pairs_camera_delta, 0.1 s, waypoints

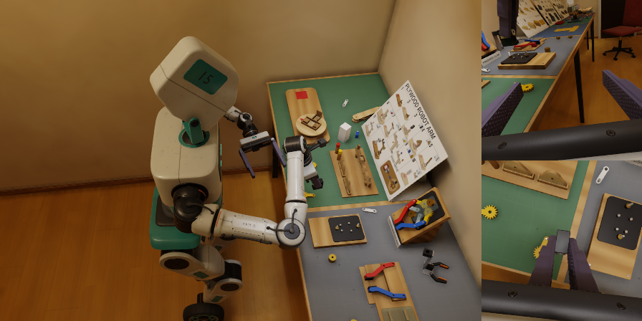R 286 81 1539, 41 51 75, 21 75 -62, 19. L 114 37 1675, 37 81 -45, -93 32 -20, 128. Base. Camera 1407, -5 -63 -77

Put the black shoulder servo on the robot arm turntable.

R: position x=+0 y=+1 z=+0 rotation rx=+0.4 ry=-0.3 rz=-0.4 grip=-18 | L: position x=+2 y=+1 z=-1 rotation rx=-0.6 ry=-0.1 rz=-0.1 | base forward=-35 left=-2 turn_left=+6.7
